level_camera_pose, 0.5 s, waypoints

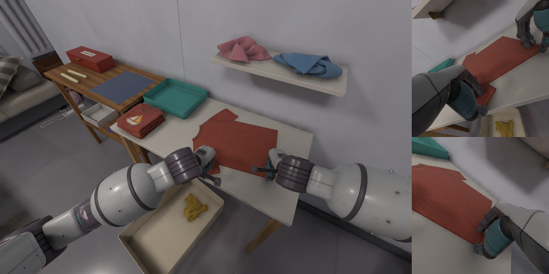R 258 617 364, 2 100 6, 32 -7 94, 30, tips 21 33 153, 30 83 155, 6 83 155. L 2 614 372, 3 100 6, -32 7 -94, 30, tips 22 -33 154, 30 -83 155, 6 -83 154. Base. Head 12 48. Camera 1382, 0 74 67, 100 0 0
R564654341502600506532493594030t500500500i500500500m500500500 L501653343503600506468507406030t500500500i500500500m500500500 B500500500 E500500

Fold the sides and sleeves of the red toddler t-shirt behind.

R564656341502600506532493594030t500501500 L501655343503600506468507406031m500499500
